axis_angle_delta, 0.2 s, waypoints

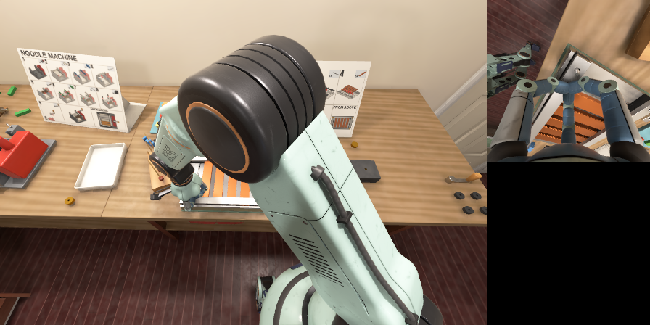R 306 382 46, 0 0 -100, 100 -2 0, 0, tips 0 -6 132, 5 3 133, -5 3 133. Base. Head 0 57. Camera 38 210 696, 54 0 -84, 0 -100 0

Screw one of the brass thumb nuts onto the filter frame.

position: 0.0 0.0 5.1; gripper: 2.5; thumb: 0.0 2.0 -1.8; index: -2.7 -1.5 -3.1; middle: 2.6 -1.5 -3.0
base: 0.0 0.0 0.0
